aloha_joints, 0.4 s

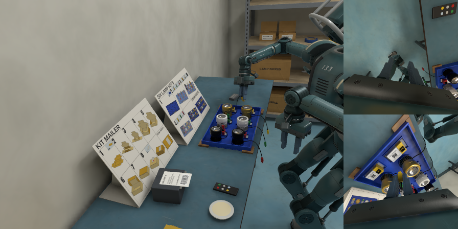R joints 85 74 -91 112 -75 65 -13, 421 -259 909, 9 44 -90, -74 63 23, 12. L joints 69 85 -56 132 -82 101 92, 310 335 979, 0 0 -100, 70 -71 0, 39. Torso joints 357. Base. Camera 576 1215 1605, 16 -87 -47, -99 -13 -10
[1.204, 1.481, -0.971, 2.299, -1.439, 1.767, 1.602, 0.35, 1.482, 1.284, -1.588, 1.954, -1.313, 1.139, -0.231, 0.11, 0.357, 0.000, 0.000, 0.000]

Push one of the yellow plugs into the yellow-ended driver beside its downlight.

[1.204, 1.480, -0.971, 2.299, -1.439, 1.768, 1.602, 0.35, 1.399, 1.333, -1.552, 1.874, -1.174, 1.026, -0.683, 0.00, 0.357, 0.000, 0.000, 0.000]
